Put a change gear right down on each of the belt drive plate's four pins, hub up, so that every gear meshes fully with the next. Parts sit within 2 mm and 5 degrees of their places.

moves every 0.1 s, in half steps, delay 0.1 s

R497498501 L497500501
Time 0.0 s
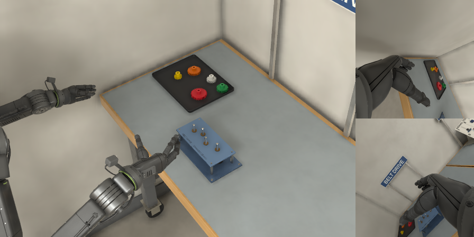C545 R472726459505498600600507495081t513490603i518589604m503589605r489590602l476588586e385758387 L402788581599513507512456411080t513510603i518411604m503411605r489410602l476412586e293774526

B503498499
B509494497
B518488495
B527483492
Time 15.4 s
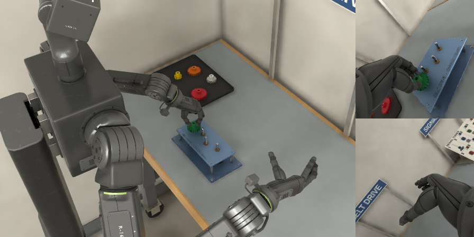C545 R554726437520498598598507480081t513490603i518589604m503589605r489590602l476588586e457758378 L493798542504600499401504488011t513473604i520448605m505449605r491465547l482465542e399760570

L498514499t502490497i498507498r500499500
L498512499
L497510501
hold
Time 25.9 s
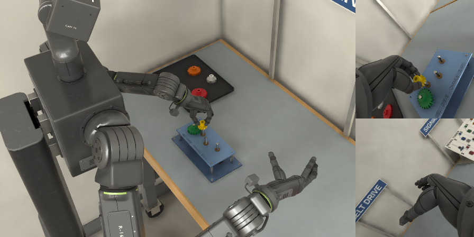C545 R554726437520498598598507480081t513490603i518589604m503589605r489590602l476588586e457758378 L501792537504600500401504487012t512473604i520449605m505449605r492466548l482466543e409761568

L497504498498514499500
L497508501500512500500
L496512502500512500500
L496514502500512500500
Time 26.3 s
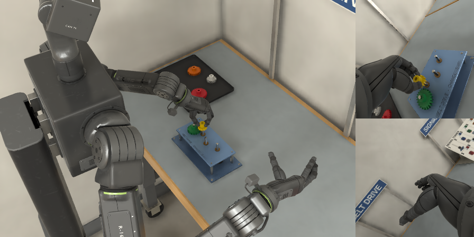C545 R554726437520498598598507480081t513490603i518589604m503589605r489590602l476588586e457758378 L501793537504600500400504494012t512473604i520449605m505449605r492466548l482466543e409760569

L497514501
L497514501
L497512501500502500500
L497512501
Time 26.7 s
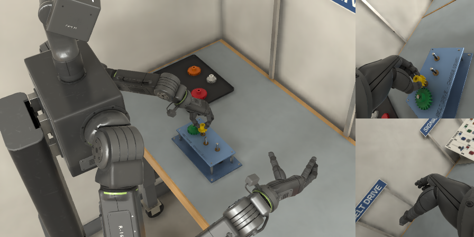C545 R554726437520498598598507480081t513490603i518589604m503589605r489590602l476588586e457758378 L501796537504600500400504498012t512473604i520449605m505449605r492466548l482466543e408760570

L497514501
L498514499
L498514499
L497512501
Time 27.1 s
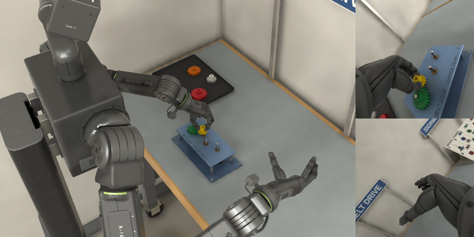C545 R554726437520498598598507480081t513490603i518589604m503589605r489590602l476588586e457758378 L501798537504600500400504498012t512473604i520449605m505449605r492466548l482466543e408760569

L497512501
L497514501
L497512501
hold
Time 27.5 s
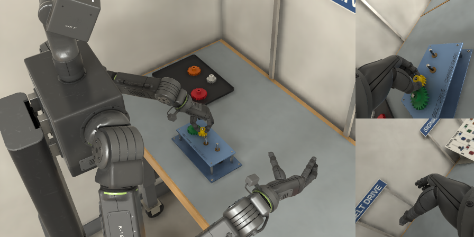C545 R554726437520498598598507480081t513490603i518589604m503589605r489590602l476588586e457758378 L501801537504600500400504498012t512473604i520449605m505449605r492466548l482466543e407761569

hold
Lt500492498i499505499r500499500l500499500
Lt500497499i500502499m500502499
Lt500501500i500499500m500499500r500501500l500501500
Lt500501500r500501500l500501500
Lt500502500i500498500m500498500
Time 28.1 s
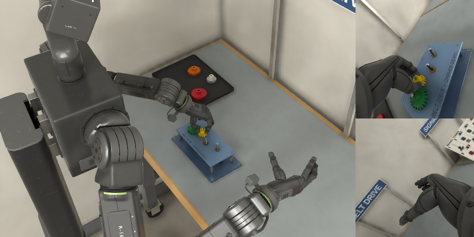C545 R554726437520498598598507480081t513490603i518589604m503589605r489590602l476588586e457758378 L501801537504600500400504498014t512474604i520448605m505448605r492466548l482466543e407761568

Lt500502500i500498500m500498500
Lt500502500i500498500m500498500
L498500499t500502500
L498498499
L497482501t501502500
L496460502
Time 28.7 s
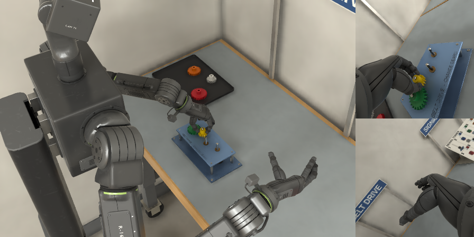C545 R554726437520498598598507480081t513490603i518589604m503589605r489590602l476588586e457758378 L501801537504600500400504498019t512477604i520445605m505445605r492466548l482467543e407761569

L493450526503494495500t500500501i500498500m500498500r500500501l500500501
L491454558507488488500t500500501r500500503l501500503
L487470590513480482500r500500506
L486484608515476479500l500501504e447474526
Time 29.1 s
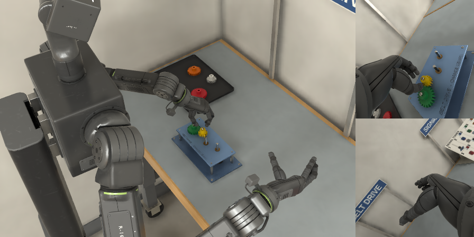C545 R554726437520498598598507480081t513490603i518589604m503589605r489590602l476588586e457758378 L501794543508600502401508494021t513478604i520444605m505444605r492466550l482467545e404758572

L483496616518472478500t500501500e444476520
L483504621519472476500r500500502l500500503e445480513
L483510621519472476500m501500500
L484516619520472475500
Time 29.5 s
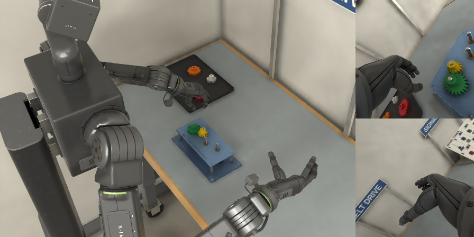C545 R554726437520498598598507480081t513490603i518589604m503589605r489590602l476588586e457758378 L499793563520597514405522480022t512478605i520443605m505443605r492467555l482467549e394754575

L484524619519472476500
L485532617519472476500
L486536611518474478500
L487538602517476480500
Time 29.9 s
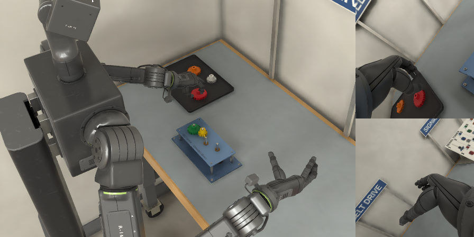C545 R554726437520498598598507480081t513490603i518589604m503589605r489590602l476588586e457758378 L497797584529591528413538468023t512479604i520443605m506443605r492467555l482467550e389756572

L487534586516480482500
L490528571514482485500e502528466
L491520546e503520476
Le504510486
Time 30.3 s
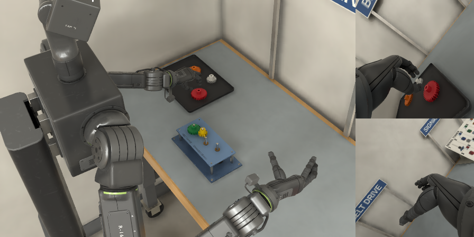C545 R554726437520498598598507480081t513490603i518589604m503589605r489590602l476588586e457758378 L495802599534585539421549462023t512479604i520443605m506443605r492467555l482467550e388760566

hold
L497500501501498498500
hold
hold
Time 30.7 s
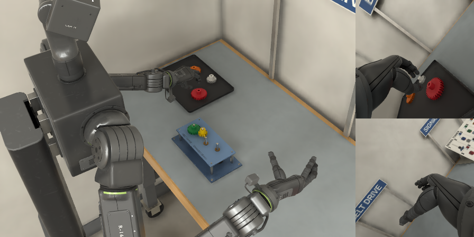C545 R554726437520498598598507480081t513490603i518589604m503589605r489590602l476588586e457758378 L495803601535584541423550462023t512479604i520443605m506443605r492467555l482467550e389761565

hold
L501502503491500506500t500504500i500495500m500495500
L506506506484500514500
L508508510477500519500
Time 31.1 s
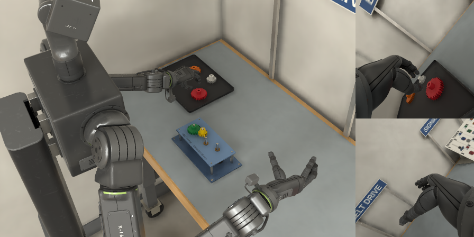C545 R554726437520498598598507480081t513490603i518589604m503589605r489590602l476588586e457758378 L495803601533586539422548460027t512480605i520441605m506441605r492467555l482467550e390760567

L510510511472500523500
L509512512468500525500
L511512513467500527500
L511512513467500527500
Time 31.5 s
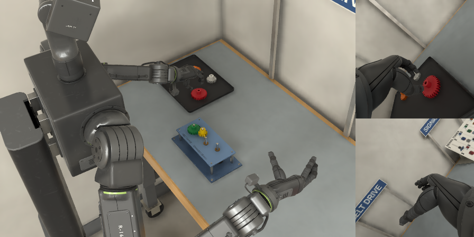C545 R554726437520498598598507480081t513490603i518589604m503589605r489590602l476588586e457758378 L497806603521595524417530454031t512483604i520438605m506438605r492467555l482467550e396753576

L511510513468502525500
L508518510471502520500
L508528507478500517500
L502536504487500511500
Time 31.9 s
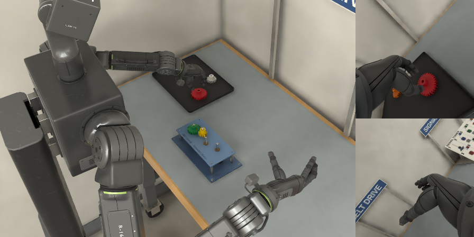C545 R554726437520498598598507480081t513490603i518589604m503589605r489590602l476588586e457758378 L499809604507599507413510451031t512483604i520438605m506438605r492467555l482467550e403749581

L502536501
L498524499
L498512499
L498504499500500500500
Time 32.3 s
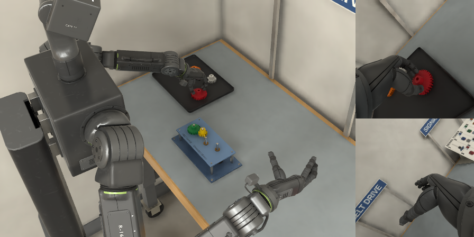C545 R554726437520498598598507480081t513490603i518589604m503589605r489590602l476588586e457758378 L499815604504600503413505450031t512483604i520438605m506438605r492467555l482467550e406750580

hold
hold
Lt500496500i500503500m500502500
L498498499t500494500i500508500m500508500
Li500510500m500510500
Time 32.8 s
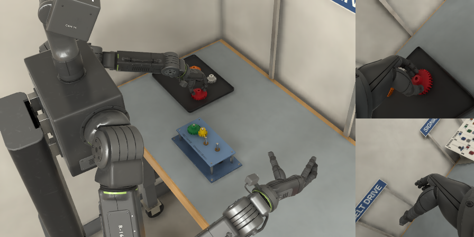C545 R554726437520498598598507480081t513490603i518589604m503589605r489590602l476588586e457758378 L499815604504600502413504450028t512481605i520440605m506439605r492467555l482467550e406750580

Lt500495500i500505500m500505500
Lt500496500i500504500m500504500
Lt500496500
Lt500498499
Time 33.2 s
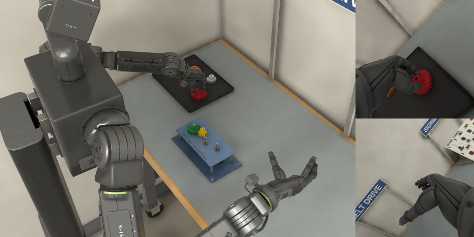C545 R554726437520498598598507480081t513490603i518589604m503589605r489590602l476588586e457758378 L499815604504600502413504450015t513475605i520448606m506448605r492467555l482467550e406750580

Lt501494498i499504499m499503499r500499499l500500499
Lt501490497i499506498m499505498r500500497l500500498
Lt501489497l501500498
Lt501489497i499507498m500506498r500500498l501500498
Lr500500498l501500498
L498496499r500500498l500500498
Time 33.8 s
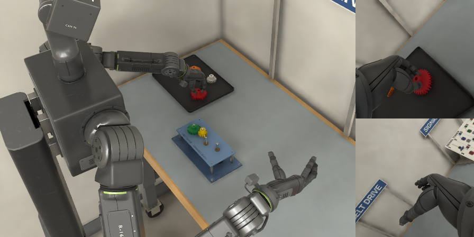C545 R554726437520498598598507480081t513490603i518589604m503589605r489590602l476588586e457758378 L499815604504600502413504450012t513474604i520449605m505450605r492466552l483467547e406750580

L498480499m500505498r500500498l500500498
L499460495500502500500
L499442474500508500500t501490497i499505498m500504498r499500498l500500498e485476521
L501432449500514500500t501491497
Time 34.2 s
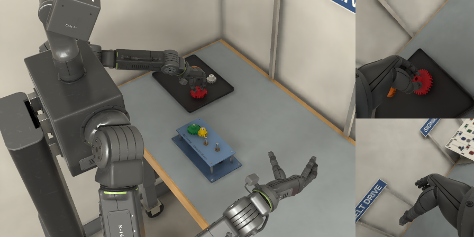C545 R554726437520498598598507480081t513490603i518589604m503589605r489590602l476588586e457758378 L499810603504600503413505452012t513474604i520449605m505450605r492466550l482467545e404748581

L502432419500522500500r500499498l500499499
L502436401500526500500t501490497r500499499l500499499
L504440390499530502500t501489497i499506498r500499499
L504442385497530501500r500499499l500499499
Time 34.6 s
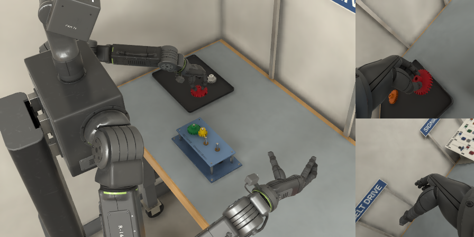C545 R554726437520498598598507480081t513490603i518589604m503589605r489590602l476588586e457758378 L500799588504600503407505464012t513474604i520449605m505450605r492466548l482466543e402746584

L505446384497532501500m500505498
L505454381498534499500r500499499
L504464378498534499500r499499500
L504472374500534500500
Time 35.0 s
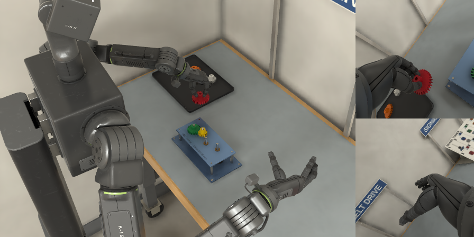C545 R554726437520498598598507480081t513490603i518589604m503589605r489590602l476588586e457758378 L501791568505600502402505482012t513474604i521449605m506449605r492465547l482465543e403746583

L505482372499534502500
L505490372499536502500
L504496374497536501500e541522478
L505498377498534499500
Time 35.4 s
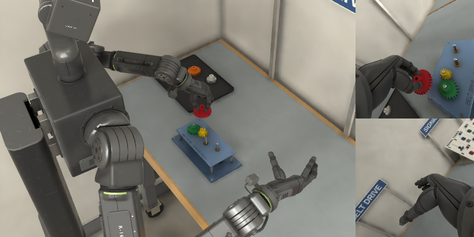C545 R554726437520498598598507480081t513490603i518589604m503589605r489590602l476588586e457758378 L502789547504600501400504503012t513474604i521449605m506450605r491464547l482465543e409750580

L505498388498530499500
L503502403498528499500
L500510430500520500500
L499520455500512500500
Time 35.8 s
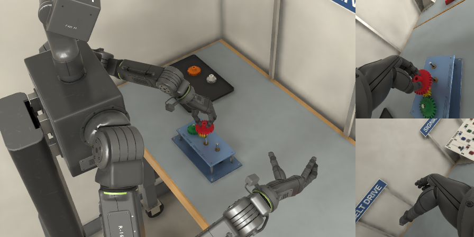C545 R554726437520498598598507480081t513490603i518589604m503589605r489590602l476588586e457758378 L503789529504600500402504519012t513474604i521449605m506450605r491464547l482465543e415754575

L497518477
hold
L497502498498502499500
L497500501
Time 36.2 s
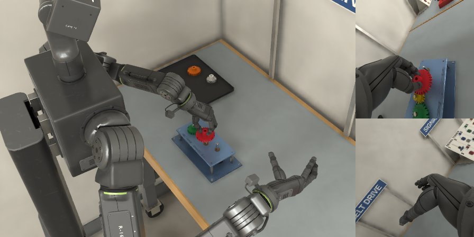C545 R554726437520498598598507480081t513490603i518589604m503589605r489590602l476588586e457758378 L503792526504600499402504521012t513474604i521449605m506450605r491464547l482465543e416756573

hold
hold
hold
L499502502499498502500
L499506502498496503500
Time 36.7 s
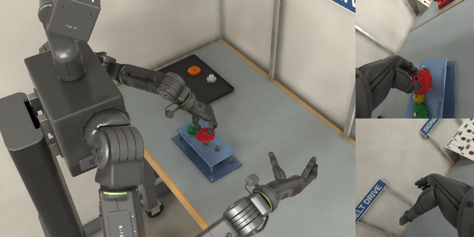C545 R554726437520498598598507480081t513490603i518589604m503589605r489590602l476588586e457758378 L503792527504600499402504522012t513474604i521449605m506450605r491464547l482465543e416756574

L500510500498496503500
L500512500497496501500
L498512499497496501500
L497512501500496500500
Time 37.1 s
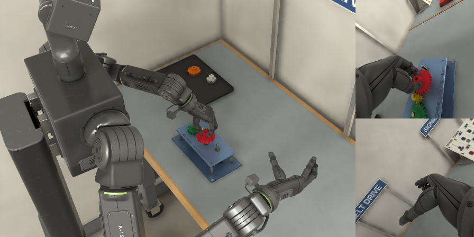C545 R554726437520498598598507480081t513490603i518589604m503589605r489590602l476588586e457758378 L504794527503600498402503519012t513474604i521449605m506450605r491464547l482465543e416756573

L497514501
L497514501500498500500
L497514501
L497514501
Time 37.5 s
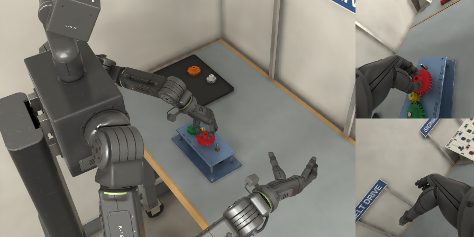C545 R554726437520498598598507480081t513490603i518589604m503589605r489590602l476588586e457758378 L504796527503600498402503518012t513474604i521449605m506450605r491464547l482465543e415757572

L497514501
L497514501
L497514501
L497514501
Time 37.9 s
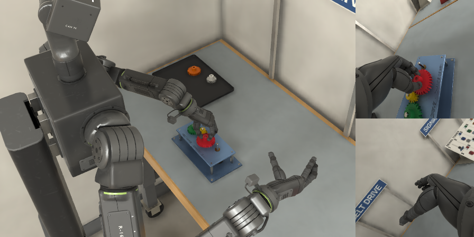C545 R554726437520498598598507480081t513490603i518589604m503589605r489590602l476588586e457758378 L503799527503600497402503518012t513474604i521449605m506450605r491464547l482465543e415758571

L497512501
L497510501
hold
hold
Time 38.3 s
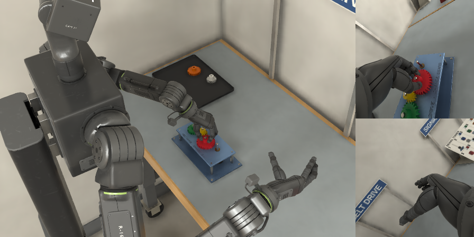C545 R554726437520498598598507480081t513490603i518589604m503589605r489590602l476588586e457758378 L503801526503600497402503518011t513474604i521450605m506450605r491464547l482465543e415758571

hold
Lt501492498i499505499m499504499
Lt500497500i499502500m500501500
Lt500501500i500499500m500499500
Lt500501500i500499500m501499500
Lt500502500i500498500m500498500
Lt500503500i500498500m500498500
Lt500504500i500497500m500497500
Lt500504500
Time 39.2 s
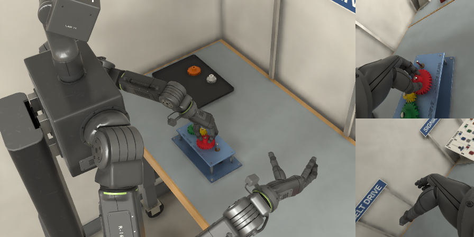C545 R554726437520498598598507480081t513490603i518589604m503589605r489590602l476588586e457758378 L503801527503600497402503518018t513477604i521446605m506446605r491464547l482465543e415758571

hold
Lt500503500
L497496501
L499476502
L499454509501498498500
L501448540504488493500t500498501i500499500m500498500r500501503l500501501
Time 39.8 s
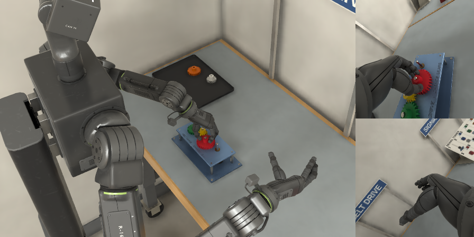C545 R554726437520498598598507480081t513490603i518589604m503589605r489590602l476588586e457758378 L504799527503600498402503518022t512480604i521445606m506445605r491464547l482465543e415758572

L502460578509478489500l500502505
L503476610514470485500i499499500r501503504l500501503
L504490624516464482500r500501505
L504496631516462482500r500500504l501500501
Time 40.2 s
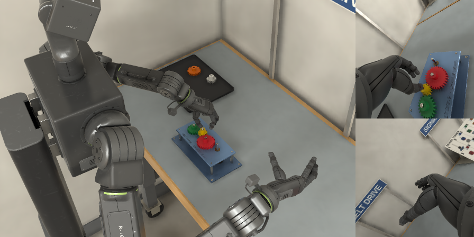C545 R554726437520498598598507480081t513490603i518589604m503589605r489590602l476588586e457758378 L505793540509600504401509505022t513478605i520444606m506443605r492467551l481467546e410755576

L504500631517462480500i500499500e463486515
L506500632517462480500r500500502
L506502632517462480500l500500501
L507506635519462481500l500500501
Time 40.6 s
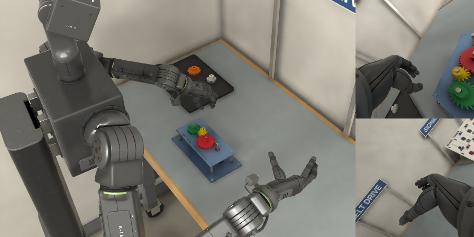C545 R554726437520498598598507480081t513490603i518589604m503589605r489590602l476588586e457758378 L506792563518597516403520484022t513478605i520443606m506443605r491466555l482467547e404752578

L506512632519462481500l500500501
L507518631519462481500l500500501
L505524630517462480500l500500501
L505530630517460480500l500500501e517524475
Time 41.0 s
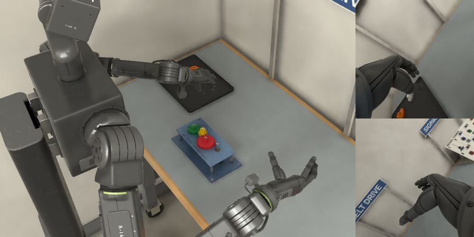C545 R554726437520498598598507480081t513490603i518589604m503589605r489590602l476588586e457758378 L508794586523593529412533466022t513478605i520443606m506443605r491466556l482467548e403755576

L506532628516462482500l500500501
L508532622516464482500
L506530614515466483500
L505526596514470485500
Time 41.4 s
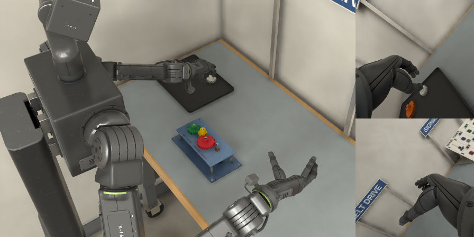C545 R554726437520498598598507480081t513490603i518589604m503589605r489590602l476588586e457758378 L510799609525587543425546452022t513478605i520443606m506443605r491466556l482467549e408759571

L503522577512476488500
L501514548509484494500
hold
hold
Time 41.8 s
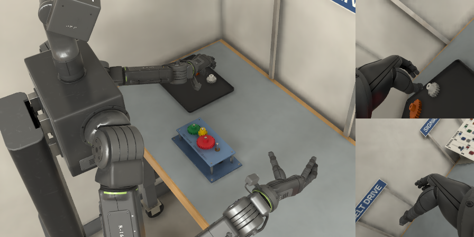C545 R554726437520498598598507480081t513490603i518589604m503589605r489590602l476588586e457758378 L511803621524583551435553445022t513478605i520443606m506443605r491466556l482467549e413761568

hold
hold
L501502503491500504500t500505500i500496500m499495500
L501506505479500508500
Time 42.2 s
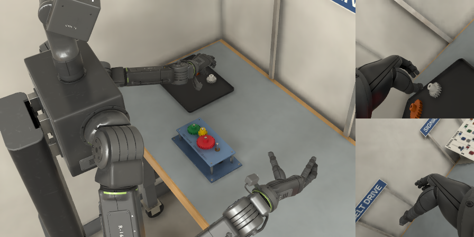C545 R554726437520498598598507480081t513490603i518589604m503589605r489590602l476588586e457758378 L511803622524582551435553445023t513478605i520443606m506443605r491466556l482467549e414761568

L503508511469500512500
L503510514465500516500m500499500
L505510515462500517500
L505512515459502517500
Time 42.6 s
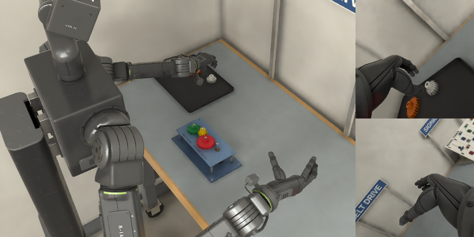C545 R554726437520498598598507480081t513490603i518589604m503589605r489590602l476588586e457758378 L511805623517592536432538437031t512483605i520439606m505438605r491467556l482467549e417756573

L506510513459502517500
L504512512460500516500
L503518511466500514500
L502526508471500513500
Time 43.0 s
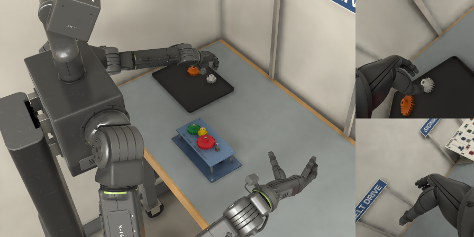C545 R554726437520498598598507480081t513490603i518589604m503589605r489590602l476588586e457758378 L512808625508599514429515431031t512483605i520439606m505438605r491467556l482467549e424750577

L501534505481500507500
L502536501
L498526499
hold
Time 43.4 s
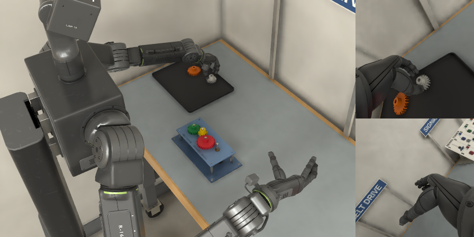C545 R554726437520498598598507480081t513490603i518589604m503589605r489590602l476588586e457758378 L513814626504600503429505430031t512483605i520439606m505438605r491467556l482467549e430749575

L496504500500500500500
hold
hold
hold
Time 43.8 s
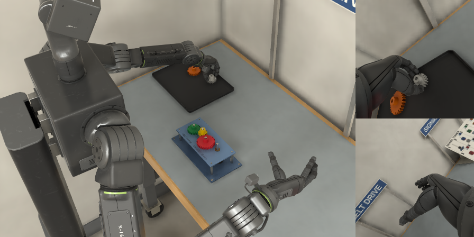C545 R554726437520498598598507480081t513490603i518589604m503589605r489590602l476588586e457758378 L512815626504600503429505430031t512483605i520439606m505438605r491467556l482467549e431749575

Lt500493500i500506500m500506500
Lm500510500
Lt500493500i500506500m500505500
L498498499t500494500i500506500m500505500
Lt500495498i500504499m500502499
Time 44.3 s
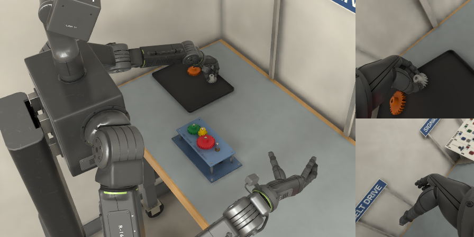C545 R554726437520498598598507480081t513490603i518589604m503589605r489590602l476588586e457758378 L513815626504600503429505430018t513476605i520445606m505446605r491467556l482467549e431749575

Lt501491497i499505498m500504498r500500498l501500499
Lt501488496i499506498m500505498l501500498
Lt501488497i499507498m500506498r500500497
Lt501489497l501500498
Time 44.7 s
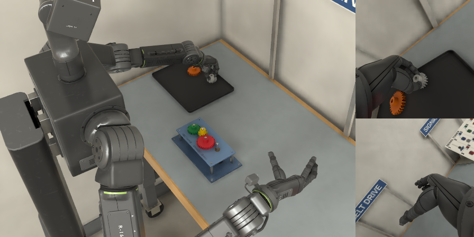C545 R554726437520498598598507480081t513490603i518589604m503589605r489590602l476588586e457758378 L513815626504600503429505430012t513473604i520447605m505448605r492467554l482467548e431749575

Lr500500498l500500498
L498486499r500500498
L498468499r500500498l500500498
L497450482500504500500
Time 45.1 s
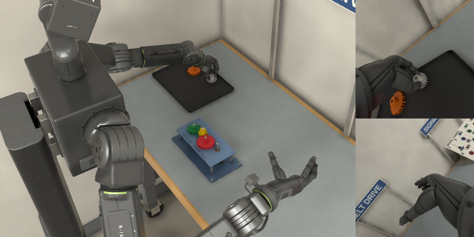C545 R554726437520498598598507480081t513490603i518589604m503589605r489590602l476588586e457758378 L513814626504600503429505430012t512473604i520448605m505449605r492467551l482467546e430748576

L499440452500514500500r500500498l500499498e452494525
L497438421500522500500
L498444396500530500500
L497448381497532501500r500499498l500499499
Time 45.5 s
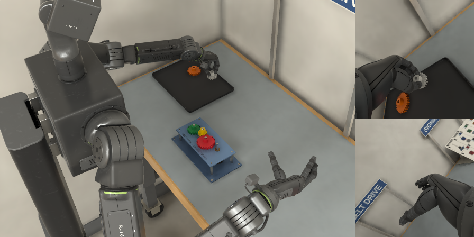C545 R554726437520498598598507480081t513490603i518589604m503589605r489590602l476588586e457758378 L513804617504600504423505436012t512473604i520448605m505449605r492467549l482466544e420748580

L499450375497534501500
L499452375497536501500
L497454374497536501500
L498456372497536501500
